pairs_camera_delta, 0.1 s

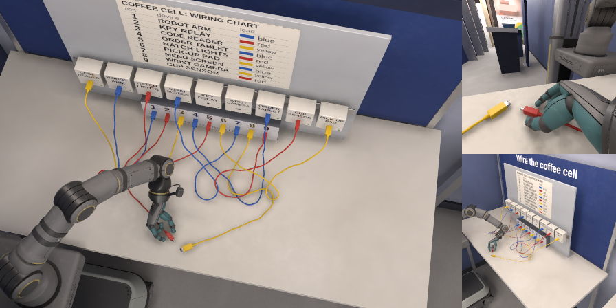R -194 246 1777, 46 74 49, -74 63 -24, 15, tips 13 20 105, 13 59 105, 5 36 62. Base. Camera 1755, 0 -37 -93

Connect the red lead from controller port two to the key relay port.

position x=+0 y=+0 z=+1 rotation rx=+0.0 ry=-0.1 rz=+0.0 grip=-5 thumb thumb_x=+0 thumb_y=+4 thumb_z=+0 index index_x=+0 index_y=-4 index_z=+0 middle middle_x=+0 middle_y=+0 middle_z=+0 | base forward=+0 left=+0 turn_left=+0.0
